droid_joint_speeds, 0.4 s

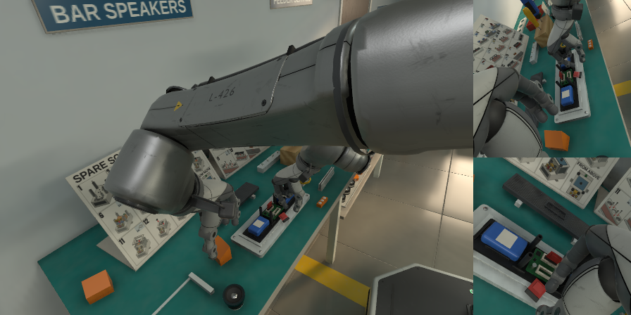R joints 65 -1 -78 87 34 -100 109, 536 205 72, -12 3 -99, 97 -22 -13, 9, tips 15 32 134, 17 66 135, 7 47 80, -11 43 71. L joints 84 89 -96 88 144 -63 -81, 566 486 218, 0 0 -100, -21 98 0, 66, tips 12 -10 134, 26 -92 135, 7 -92 135, -11 -44 71. Torso joints 704. Base. Camera 347 744 565, 48 -73 -49, -86 -49 -11

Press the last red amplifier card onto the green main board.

[0.00, 0.00, 0.04, -0.07, 0.06, 0.06, -0.07, 0.93, 0.001, 0.005, 0.002, 0.002, 0.000, 0.002, 0.000, -0.002, 0.000, 0.002, 0.000, 0.000, 0.00, 0.00, 0.00, 0.00, 0.00, 0.00, 0.00, 0.36, 0.000, 0.000, 0.000, 0.000, 0.000, 0.000, 0.000, 0.000, 0.000, 0.000, 0.000, 0.000, 0.000, 0.000, 0.000, 0.000]
